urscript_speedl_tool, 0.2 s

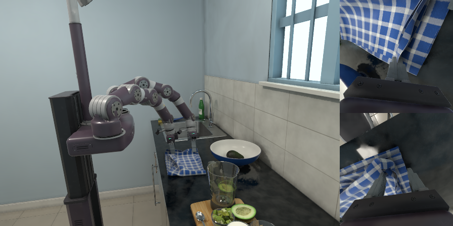R -8 572 1314, 12 99 11, 9 -13 99, 59. L 129 585 1307, 6 90 -43, -13 44 89, 4. Camera 1513, -1 24 97, 100 6 0

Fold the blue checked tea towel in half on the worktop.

speedl(in_tool([0.002, 0.030, 0.005, -0.15, -0.02, 0.02]), a=5) # right
rq_move(66) # right
speedl(in_tool([0.000, 0.000, 0.000, 0.00, 0.00, 0.00]), a=5) # left
rq_move(255) # left
